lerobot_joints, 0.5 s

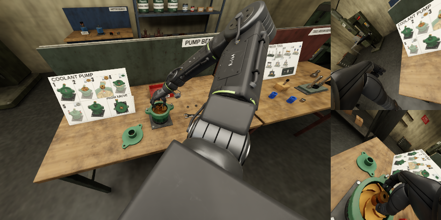R joints -8 120 -35 113 -5 19 87, 388 -425 133, 3 -3 -100, 77 64 0, 38, tips 12 14 105, 20 64 105, 5 65 105, -8 34 55, -18 33 50. L joints 104 37 -91 105 68 -81 69, 559 102 305, 0 0 -100, -100 0 0, 81, tips 13 10 103, 18 -89 104, 3 -90 105, -11 -90 102, -24 -88 86. Torso joints 750. Base. Head -56 48. Camera 98 -67 599, 38 -56 -74, -83 -56 0
{"right_j1.pos": -7.5, "right_j2.pos": 119.6, "right_j3.pos": -35.3, "right_j4.pos": 112.9, "right_j5.pos": -5.3, "right_j6.pos": 19.3, "right_j7.pos": 86.9, "right_grip.pos": 47, "right_thumb_x.pos": 12.1, "right_thumb_y.pos": 13.7, "right_thumb_z.pos": 104.7, "right_index_x.pos": 19.8, "right_index_y.pos": 64.4, "right_index_z.pos": 105.3, "right_middle_x.pos": 4.8, "right_middle_y.pos": 64.6, "right_middle_z.pos": 104.8, "right_ring_x.pos": -8.0, "right_ring_y.pos": 34.2, "right_ring_z.pos": 54.7, "right_little_x.pos": -18.0, "right_little_y.pos": 33.2, "right_little_z.pos": 49.7, "left_j1.pos": 103.9, "left_j2.pos": 37.4, "left_j3.pos": -90.6, "left_j4.pos": 104.7, "left_j5.pos": 68.3, "left_j6.pos": -80.8, "left_j7.pos": 69.2, "left_grip.pos": 100, "left_thumb_x.pos": 12.6, "left_thumb_y.pos": 10.3, "left_thumb_z.pos": 103.3, "left_index_x.pos": 17.7, "left_index_y.pos": -89.1, "left_index_z.pos": 104.2, "left_middle_x.pos": 3.3, "left_middle_y.pos": -89.6, "left_middle_z.pos": 105.2, "left_ring_x.pos": -10.6, "left_ring_y.pos": -90.1, "left_ring_z.pos": 102.1, "left_little_x.pos": -23.7, "left_little_y.pos": -87.9, "left_little_z.pos": 85.7, "t1.pos": 749.6, "forward.pos": 0.0, "left.pos": 0.0, "turn_left.pos": 0.0, "pan.pos": -55.6, "tilt.pos": 47.6}

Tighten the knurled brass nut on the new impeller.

{"right_j1.pos": -30.1, "right_j2.pos": 108.7, "right_j3.pos": -2.1, "right_j4.pos": 92.1, "right_j5.pos": -30.0, "right_j6.pos": 66.0, "right_j7.pos": 51.4, "right_grip.pos": 47, "right_thumb_x.pos": 11.8, "right_thumb_y.pos": 13.6, "right_thumb_z.pos": 104.8, "right_index_x.pos": 19.8, "right_index_y.pos": 64.0, "right_index_z.pos": 105.5, "right_middle_x.pos": 4.8, "right_middle_y.pos": 64.7, "right_middle_z.pos": 104.8, "right_ring_x.pos": -8.1, "right_ring_y.pos": 34.3, "right_ring_z.pos": 55.2, "right_little_x.pos": -17.9, "right_little_y.pos": 33.2, "right_little_z.pos": 49.9, "left_j1.pos": 103.9, "left_j2.pos": 37.4, "left_j3.pos": -90.6, "left_j4.pos": 104.7, "left_j5.pos": 68.3, "left_j6.pos": -80.7, "left_j7.pos": 69.2, "left_grip.pos": 100, "left_thumb_x.pos": 12.6, "left_thumb_y.pos": 10.3, "left_thumb_z.pos": 103.3, "left_index_x.pos": 17.7, "left_index_y.pos": -89.1, "left_index_z.pos": 104.2, "left_middle_x.pos": 3.3, "left_middle_y.pos": -89.6, "left_middle_z.pos": 105.2, "left_ring_x.pos": -10.6, "left_ring_y.pos": -90.1, "left_ring_z.pos": 102.1, "left_little_x.pos": -23.7, "left_little_y.pos": -87.9, "left_little_z.pos": 85.7, "t1.pos": 750.1, "forward.pos": 0.0, "left.pos": 0.0, "turn_left.pos": 0.0, "pan.pos": -55.5, "tilt.pos": 47.5}
